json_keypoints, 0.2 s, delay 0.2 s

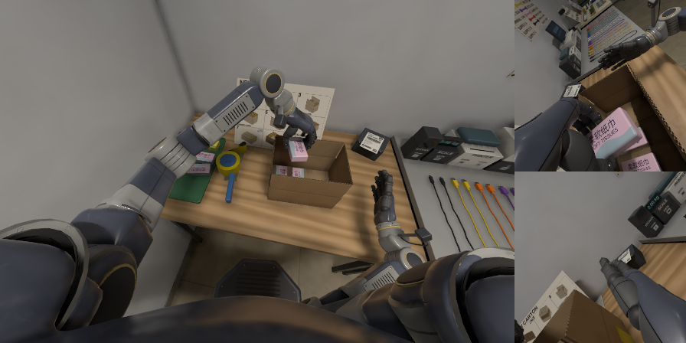R 409 -326 933, 73 68 0, 68 -73 0, 29, tips 55 104 75, 26 143 96, 5 153 102, -18 145 97, -40 123 85. L 504 -105 1004, -2 2 -100, -8 100 2, 47, tips 15 -16 125, 21 -77 126, 4 -78 126, -12 -77 122, -27 -73 110. Base. Head 3 56. Camera 104 3 1435, 56 3 -83, 6 -100 0
{"right": {"points": [321.2, -408.1, 932.7, 392.0, -308.1, 932.6, 425.7, -344.2, 932.6], "thumb": [54.9, 103.6, 74.8], "index": [26.5, 143.1, 96.4], "middle": [4.8, 152.8, 102.2], "ring": [-17.6, 145.3, 97.1], "little": [-40.0, 122.7, 85.4]}, "left": {"points": [506.6, -106.8, 1123.5, 500.9, -71.5, 1004.2, 506.4, -137.8, 1002.9], "thumb": [14.9, -15.9, 124.5], "index": [21.4, -77.3, 125.5], "middle": [3.8, -77.5, 125.5], "ring": [-12.4, -77.5, 121.8], "little": [-27.1, -73.1, 109.6]}, "base": [0.0, 0.0, 0.000], "head": [0.060, 0.978]}

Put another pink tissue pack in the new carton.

{"right": {"points": [321.1, -408.3, 932.6, 391.9, -308.3, 932.7, 425.5, -344.3, 932.7], "thumb": [54.7, 104.0, 74.7], "index": [26.5, 143.5, 97.2], "middle": [4.6, 152.9, 102.2], "ring": [-17.5, 144.8, 97.5], "little": [-39.9, 122.6, 85.5]}, "left": {"points": [505.4, -197.5, 1124.9, 503.9, -171.1, 1005.0, 499.2, -222.1, 1004.8], "thumb": [15.8, -41.4, 119.0], "index": [21.2, -64.3, 123.5], "middle": [3.9, -69.8, 123.8], "ring": [-12.5, -73.8, 121.0], "little": [-27.2, -73.0, 109.6]}, "base": [0.0, 0.1, 0.000]}
